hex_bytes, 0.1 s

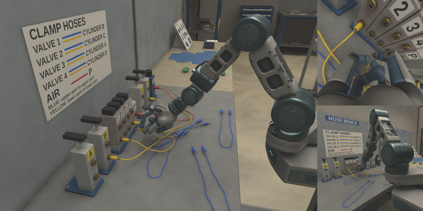R -54 548 827, -68 71 20, 28 0 96, 3, tips 0 -10 157, 23 0 159, 0 12 159, 23 0 99. Base. Camera 606, 0 46 89, 100 1 0

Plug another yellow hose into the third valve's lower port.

800800800800800800FFF800800800800800800800800800800800800800800800
